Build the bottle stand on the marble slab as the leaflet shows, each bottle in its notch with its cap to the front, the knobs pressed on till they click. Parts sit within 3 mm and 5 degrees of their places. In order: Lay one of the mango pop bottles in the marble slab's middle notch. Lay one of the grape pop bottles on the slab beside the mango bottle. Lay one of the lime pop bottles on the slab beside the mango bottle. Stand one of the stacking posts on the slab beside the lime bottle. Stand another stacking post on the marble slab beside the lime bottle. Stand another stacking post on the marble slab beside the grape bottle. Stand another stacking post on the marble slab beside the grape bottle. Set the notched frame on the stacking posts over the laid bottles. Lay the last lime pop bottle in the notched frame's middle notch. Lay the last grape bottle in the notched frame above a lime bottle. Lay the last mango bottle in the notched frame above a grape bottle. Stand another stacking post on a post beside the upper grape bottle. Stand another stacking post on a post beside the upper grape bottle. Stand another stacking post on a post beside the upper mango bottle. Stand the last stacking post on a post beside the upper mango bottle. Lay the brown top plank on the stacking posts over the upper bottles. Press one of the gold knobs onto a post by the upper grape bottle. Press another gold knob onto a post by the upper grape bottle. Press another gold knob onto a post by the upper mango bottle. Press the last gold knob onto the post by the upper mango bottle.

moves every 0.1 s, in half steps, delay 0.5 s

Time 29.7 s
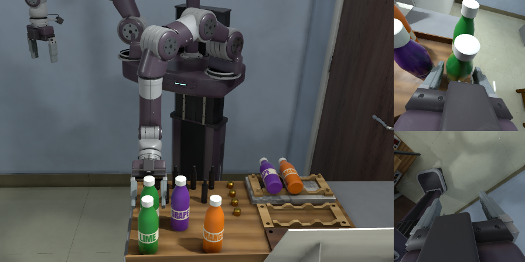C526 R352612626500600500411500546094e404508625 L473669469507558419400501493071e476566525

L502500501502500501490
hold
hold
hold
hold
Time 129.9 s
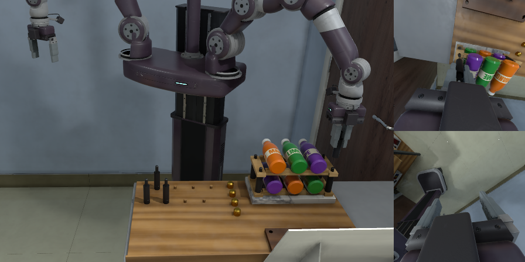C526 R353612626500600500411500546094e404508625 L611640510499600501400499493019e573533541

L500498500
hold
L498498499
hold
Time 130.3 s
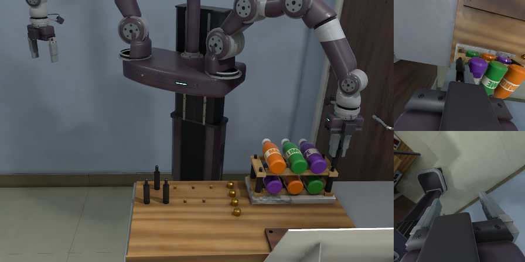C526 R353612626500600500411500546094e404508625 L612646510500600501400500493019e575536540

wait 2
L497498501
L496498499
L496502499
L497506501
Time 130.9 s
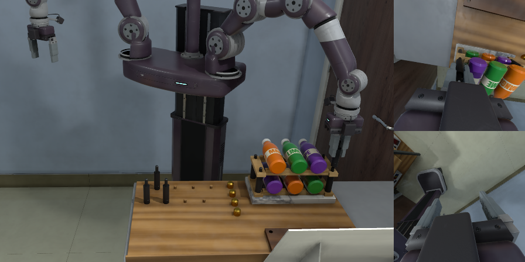C526 R353612626500600500411500546094e404508625 L611646510500600501400500493019e575536540

L499508502
L500508500
L500508500
L500508500
L499508502
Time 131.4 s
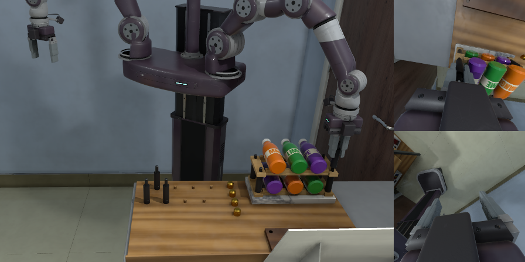C526 R353612626500600500411500546094e404508625 L611646510500600501400500493019e574537540

L499508502
L500506500500502500514
L500502500500502500509
hold
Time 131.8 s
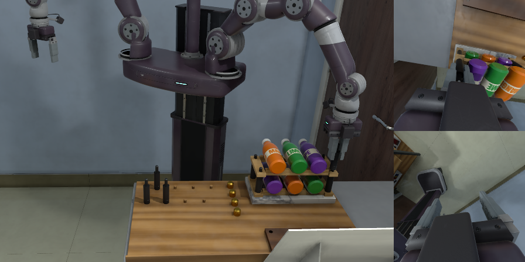C526 R353612626500600500411500546094e404508625 L611648510500600501400500493019e575538539

hold
hold
hold
L499476502
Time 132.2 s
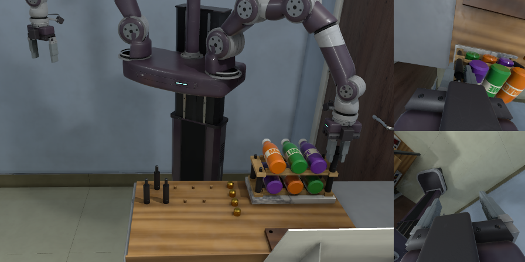C526 R353612626500600500411500546094e404508625 L611650510500600501400500494033e576539539

L497450501
L489426501
L475416501
L446434498
L420466496501498503500
L404498493
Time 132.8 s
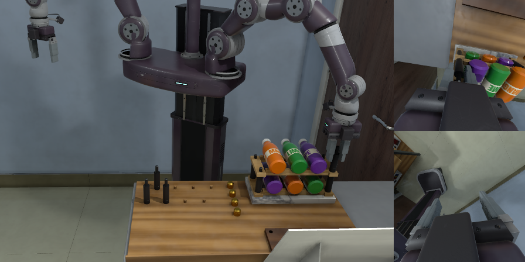C526 R353612626500600500411500546094e404508625 L611648510500600501400500494028e575538539

L398518491
L394526492
L394528492
L394528492
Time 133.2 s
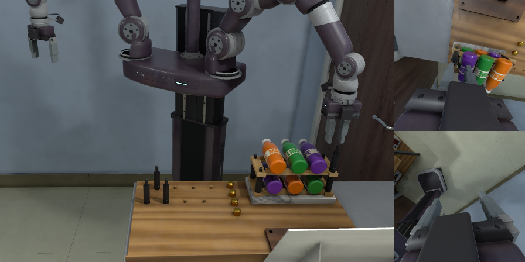C526 R353612626500600500411500546094e404508625 L607634510500600500400500494028e567526543

L394528492
L393528494
L395528495499500502510
L395528493
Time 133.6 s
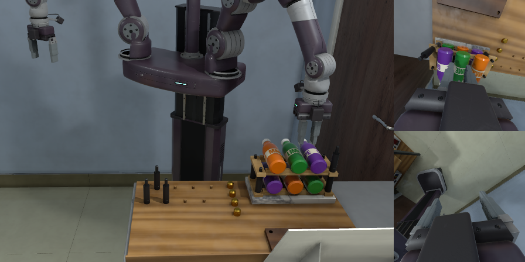C526 R353612626500600500411500546094e404508625 L586634508500600501400500493028e556522541

L394528492
L394528492
L395528493499500504500
L395526493
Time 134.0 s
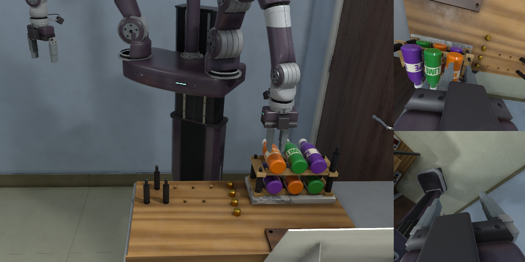C526 R353612626500600500411500546094e404508625 L560641506501600502400501493028e545523537

L395528495
L393528494
L393526494
L395526493
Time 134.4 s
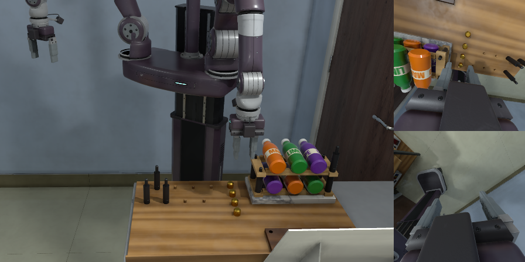C526 R353612626500600500411500546094e404508625 L537647504501600502400501493038e532525532

L397526493
L403524495
L416522495
L438516497
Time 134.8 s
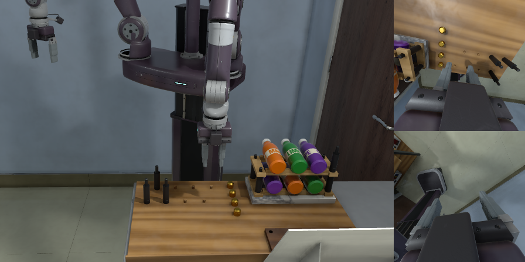C526 R353612626500600500411500546094e404508625 L514653502501600501400501493038e518530528

L461510498
L484504499499500502500
hold
L501500503
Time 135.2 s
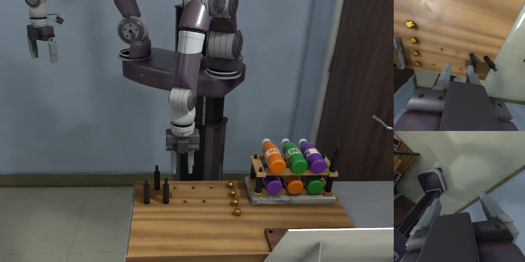C526 R352612626500600500411500546094e404508625 L494658501501600501400501493038e503537526

hold
hold
hold
hold
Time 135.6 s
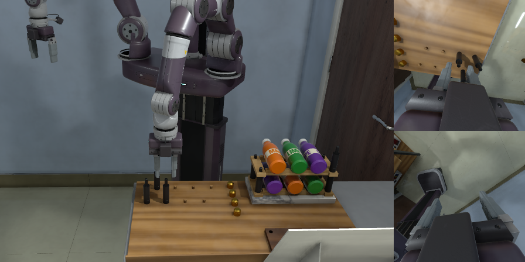C526 R352612626500600500411500546094e404508625 L482662500501600501400501493038e496541526

L504498501
hold
hold
hold
L504518501
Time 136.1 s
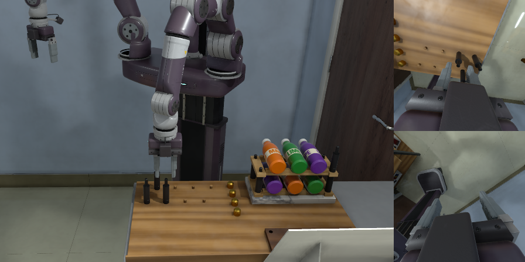C526 R352612626500600500411500546094e404508625 L482662500501600501400501493038e496541526

L504540501
L504554501
L502556501
L502548501
L503532503
L503516503
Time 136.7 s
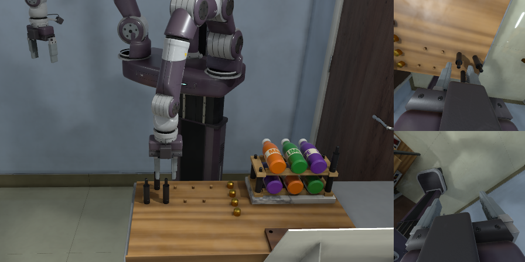C526 R352612626500600500411500546094e404508625 L482665500501600501400501493038e496542525

hold
L502498501
L502498501500500500462
L502498501
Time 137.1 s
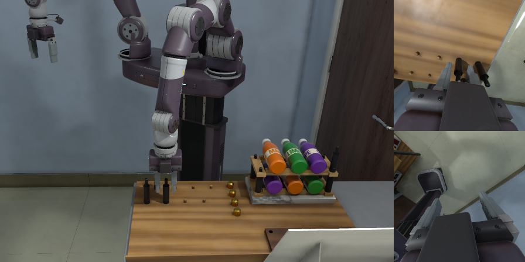C526 R352612626500600500411500546094e404508625 L482676500501600502400501493038e494552522

hold
hold
hold
hold
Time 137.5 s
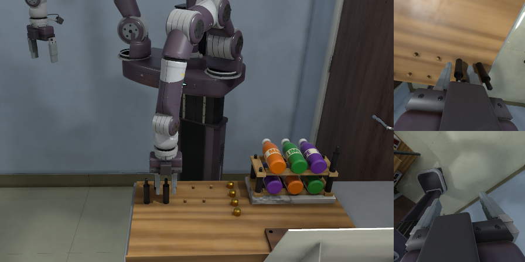C526 R352612626500600500411500546094e404508625 L482678500501600501400501493038e494554521

L502478501
L502462501
L504466501
L503478503
L502488501
L502496501
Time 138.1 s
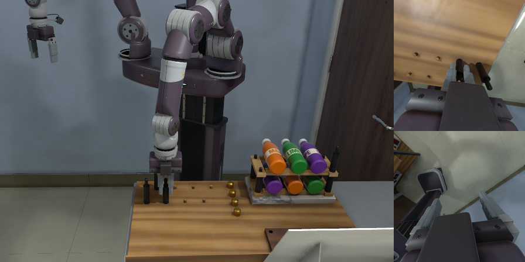C526 R352612626500600500411500546094e404508625 L482678500501600501400501493019e494554521

hold
hold
L504476501
L508450502
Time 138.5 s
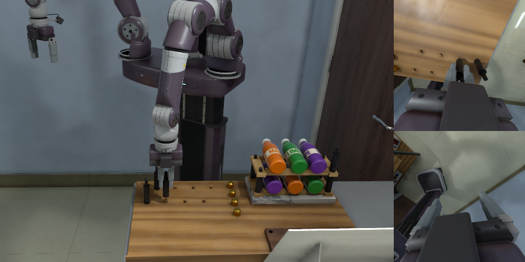C526 R352612626500600500411500546094e404508625 L482671500501600501400501493019e495548523

L521428507
L536414511
L560418517
L580432519
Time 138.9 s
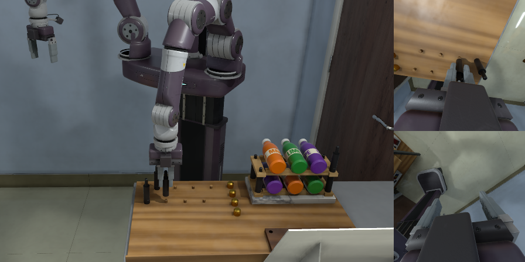C526 R352612626500600500411500546094e404508625 L482671500501600501400501493019e495548523

L594452521
L602468523
L606478524
L607482525
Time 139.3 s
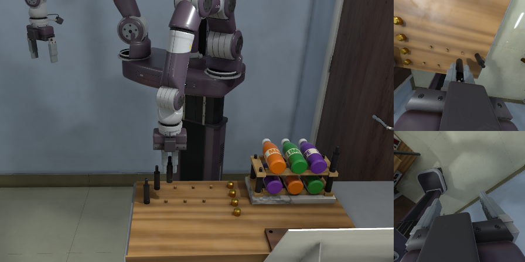C526 R352612626500600500411500546094e404508625 L486656501500600501400500493019e500535528

L607484525
L607484527
L607482527
L607482525
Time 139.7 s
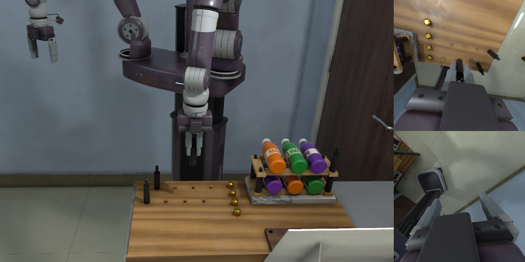C526 R352612626500600500411500546094e404508625 L505644505499600501400499493019e514524535

L606484524501500496500
L606484524
L607484525
L607482527501500496500
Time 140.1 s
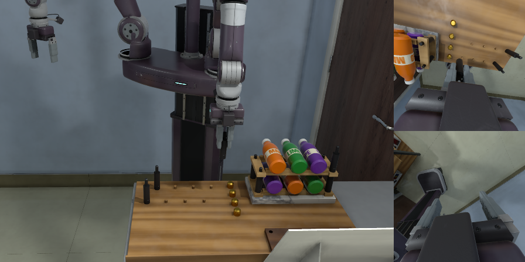C526 R353612626500600500411500546094e404508625 L528641511499600501400499493019e527519539

L607482527
L606484524
L606484524
L605482526
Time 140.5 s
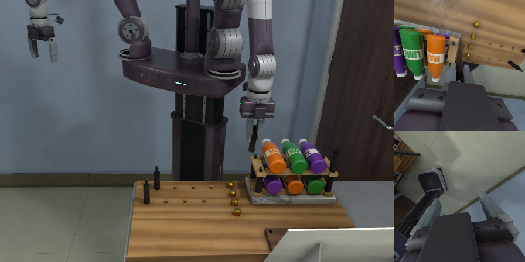C526 R353612626500600500411500546094e404508625 L550637516499600501400499494019e540516545

L606482524
L604486524
L599504525
L590524522
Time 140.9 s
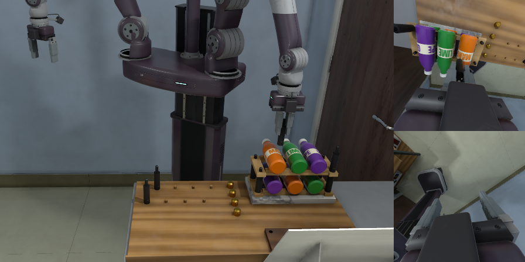C526 R353612626500600500411500546094e404508625 L573633521499600500400499494019e550516550

L563550513
L536566507501500498500
L516558503
L504540501
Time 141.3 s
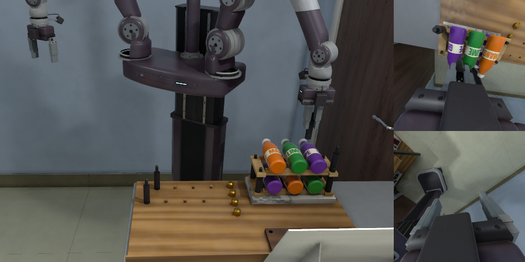C526 R353612626500600500411500546094e404508625 L593630526499600500400499494019e561518553

L500520500
hold
hold
hold
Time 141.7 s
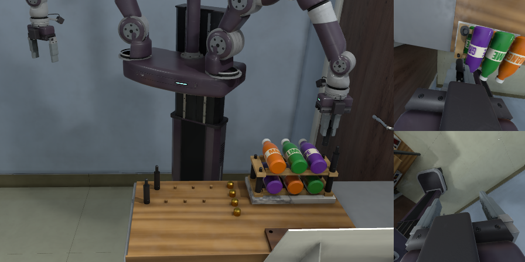C526 R353612626500600500411500546094e404508625 L610640530499600501400499494019e573527552

hold
hold
L497500501
hold
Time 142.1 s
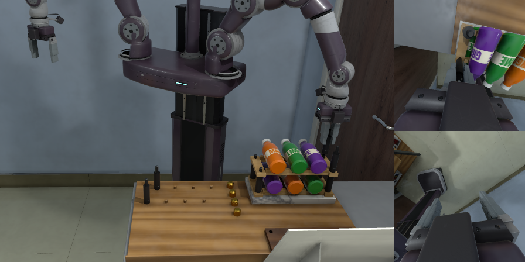C526 R353612626500600500411500546094e404508625 L610645530500600501400500494019e575531550

L498498499
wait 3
L497500501
L497502501
L498506499
L500508500
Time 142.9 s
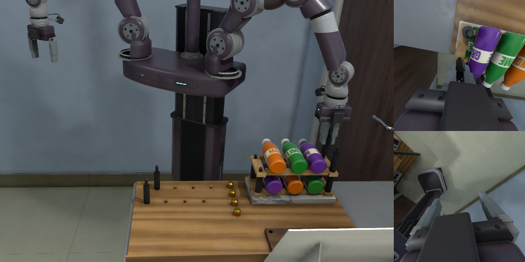C526 R353612626500600500411500546094e404508625 L610645530500600501400500494019e575530550

L500508500
L500508500
L500510500
L497510501
L497508501
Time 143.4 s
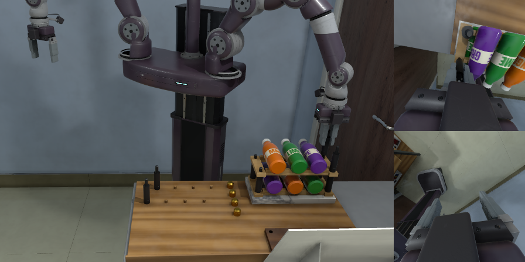C526 R353612626500600500411500546094e404508625 L609647530500600501400500494019e575531550

L500508500499500502515
L500504500499500502509
hold
hold
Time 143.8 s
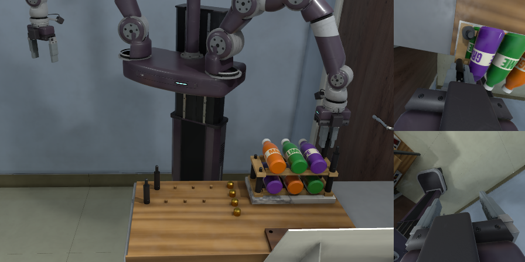C526 R353612626500600500411500546094e404508625 L610649530500600501400500494019e576532550

hold
hold
L500478500
L497454501
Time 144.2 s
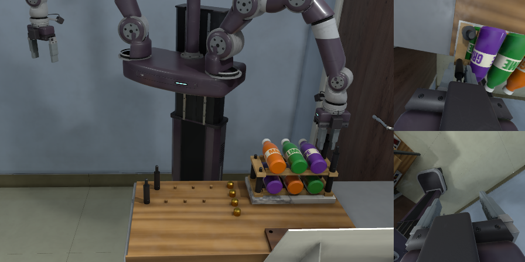C526 R353612626500600500411500546094e404508625 L609650530499600501400499494028e577534549

L489428501
L477416499
L451432497500500500500
L424462495
L408494492
L400516490
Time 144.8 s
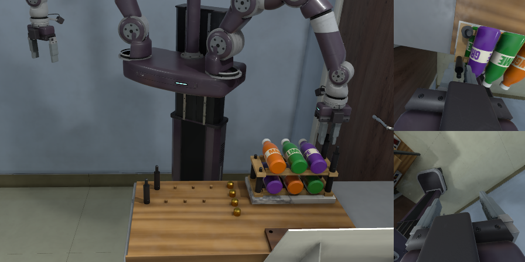C526 R353612626500600500411500546094e404508625 L609644530499600501400499494028e575530551

L396526491
L396526491
L398526491
L397526493
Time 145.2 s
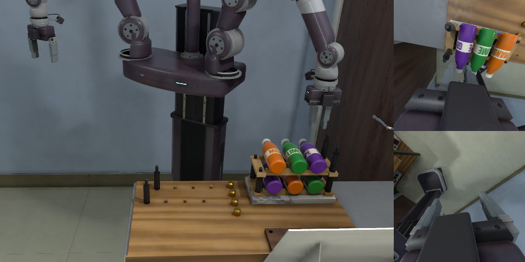C526 R353612626500600500411500546094e404508625 L599632529500600500400500494028e563519554

L395528493
L396528491
L398526491
L398526491497500501510
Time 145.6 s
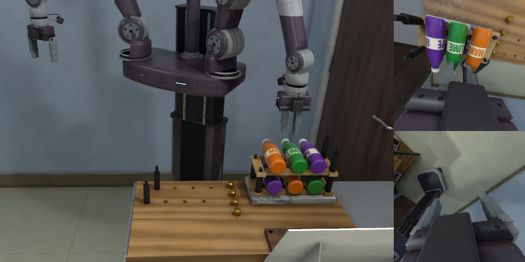C526 R353612626500600500411500546094e404508625 L575637527500600501400500494028e554517551

L396526491
L395526493
L395526493
L395526493
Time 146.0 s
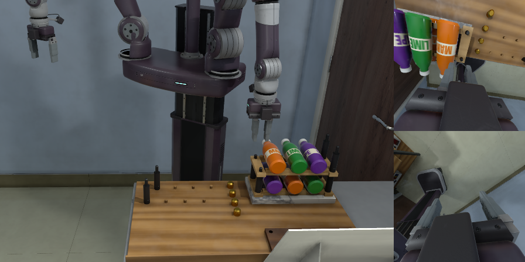C526 R353612626500600500411500546094e404508625 L552643525501600501400501494028e544518546

L395526493
L395528495
L395528495
L397526495501502504500
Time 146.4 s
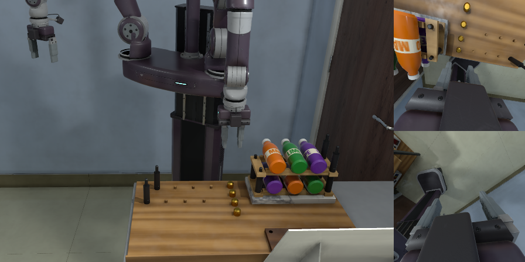C526 R353612626500600500411500546094e404508625 L530648523502600501400502493038e530522540

L397526493
L397526493501500503500
L406524494
L420520496
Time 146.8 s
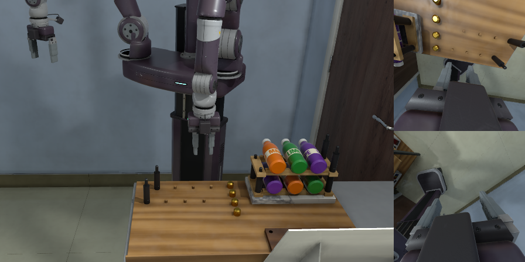C526 R353612626500600500411500546094e404508625 L507654521503600501400503493038e514527537

L442514499
L463510499
L482504498
hold
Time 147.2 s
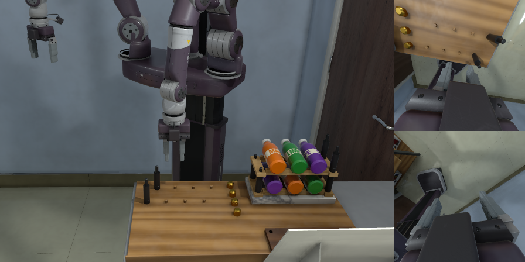C526 R352612626500600500411500546094e404508625 L485660519503600501400503494038e498534536

hold
hold
hold
hold
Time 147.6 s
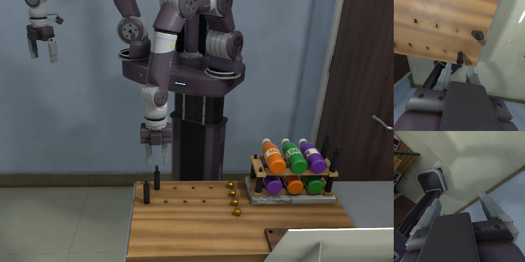C526 R352612626500600500411500546094e404508625 L474663519502600501400502494038e489539537

hold
L506498502
hold
hold
hold
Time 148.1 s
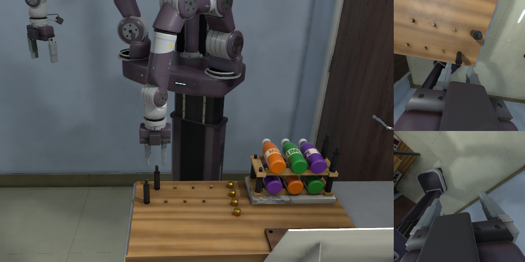C526 R352612626500600500411500546094e404508625 L473663519502600501400502494038e489539537

L503518499
L503536499
L503548499
L501552496
L503544499
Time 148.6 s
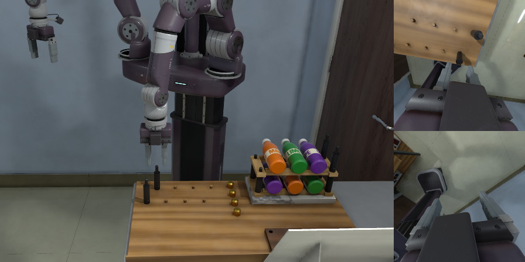C526 R352612626500600500411500546094e404508625 L474663519502600501400502494038e489539537

L504530501
L504514501
hold
hold
